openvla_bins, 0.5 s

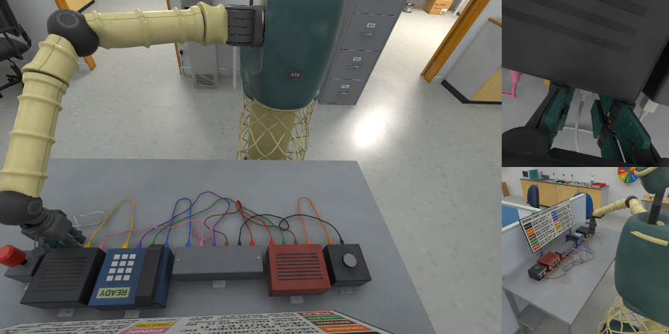R -561 240 705, -6 64 77, -100 0 -7, 28. Base. Camera 1593, 6 -64 -77

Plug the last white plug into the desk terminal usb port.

129 127 128 128 128 128 62 128 128 128
